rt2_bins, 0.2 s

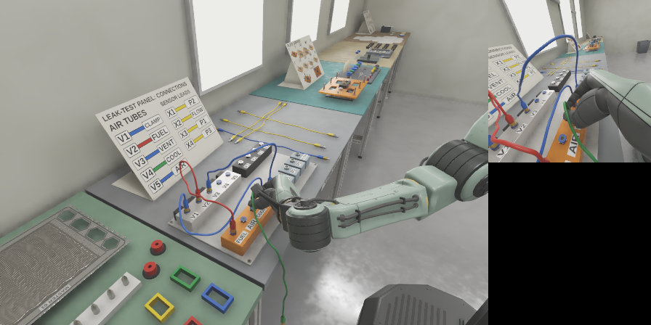R 648 334 937, 75 -7 -66, 2 -99 13, 0, tips 16 44 148, 22 69 150, 8 54 76, -13 52 67. Base. Camera 373 808 1410, 45 -70 -55, -85 -53 -2

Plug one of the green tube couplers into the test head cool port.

0 128 128 128 128 128 128 255 128 128 128 128 128 128 128 128 128 128 128 128 128 128 128
